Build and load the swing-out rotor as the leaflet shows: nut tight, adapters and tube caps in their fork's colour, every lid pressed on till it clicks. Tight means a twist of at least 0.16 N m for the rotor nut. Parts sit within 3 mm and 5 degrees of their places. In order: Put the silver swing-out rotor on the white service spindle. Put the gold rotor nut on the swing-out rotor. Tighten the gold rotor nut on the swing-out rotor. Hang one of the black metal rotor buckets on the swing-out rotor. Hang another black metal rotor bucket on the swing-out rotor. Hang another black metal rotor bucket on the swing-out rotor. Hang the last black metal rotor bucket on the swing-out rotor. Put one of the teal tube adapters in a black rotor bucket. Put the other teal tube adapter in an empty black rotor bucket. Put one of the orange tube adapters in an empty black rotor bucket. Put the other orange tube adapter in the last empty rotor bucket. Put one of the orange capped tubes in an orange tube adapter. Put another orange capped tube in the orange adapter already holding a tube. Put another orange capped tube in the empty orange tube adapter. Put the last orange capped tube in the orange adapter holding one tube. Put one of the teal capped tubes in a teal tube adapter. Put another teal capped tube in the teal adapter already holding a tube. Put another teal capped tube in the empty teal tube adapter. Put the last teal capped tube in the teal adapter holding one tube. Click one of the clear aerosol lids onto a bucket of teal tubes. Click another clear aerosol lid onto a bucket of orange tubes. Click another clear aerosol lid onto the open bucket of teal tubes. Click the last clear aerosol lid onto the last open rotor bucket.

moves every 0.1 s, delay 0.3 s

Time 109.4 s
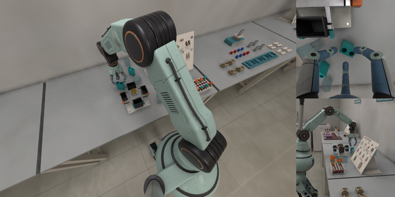C560 R450641368500600500401500517048t500468647i528516647m472516647e502537311

R501518503
R500517501
R501513500
R500508500
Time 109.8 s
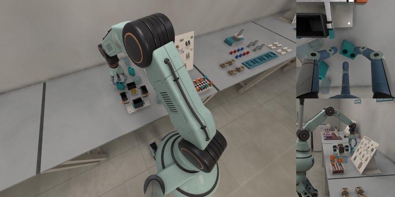C560 R450646369500600500401500514048t500468647i528516647m472516647e501539312

hold
hold
hold
Rt500512500i490494500m510494500
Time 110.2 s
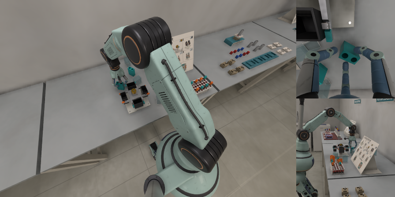C560 R450650369500600500401500514048t500468647i528516647m472516647e500541313

hold
Rt500511500i490494500m510494500
Rt500503499i495497498m505497498
Rt500508496i488493494m512493494
Rt500514492i480489488m519489488
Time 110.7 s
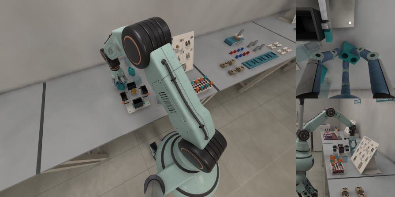C560 R450650369500600500401500514030t500478647i521512647m479512647e500541313

R500494500t500515493m520490489
R500484500t500513493
R502472500500499500500t500513494
R504461500500497500500
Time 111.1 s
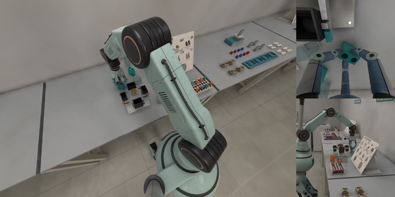C560 R450649368500600500401500514026t500480646i519510646m481510646e500540313

R509454499500493501500
R515451499499487503500
R525453496499482503500
R535464490499478502500
